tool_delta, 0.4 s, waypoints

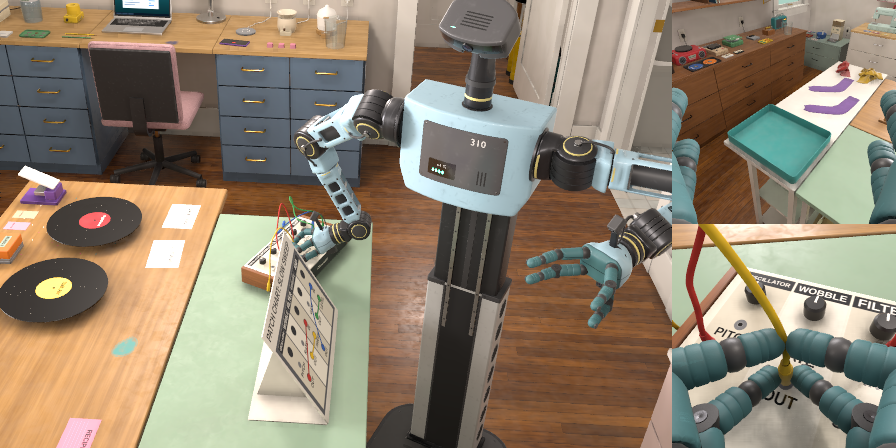R -96 1283 1837, -88 47 7, 10 4 99, 0, tips 19 -7 110, 19 9 110, -19 12 129, -19 -9 128. L 387 743 965, -81 15 -56, -57 0 82, 112, tips 19 66 131, 19 -66 131, -19 -66 131, -19 66 131. Base. Camera 1374, 1 54 84, 100 -2 0

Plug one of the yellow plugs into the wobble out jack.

R492500504500500500500t500505497i500494496m500491497r500509496 L500499500 B500500500
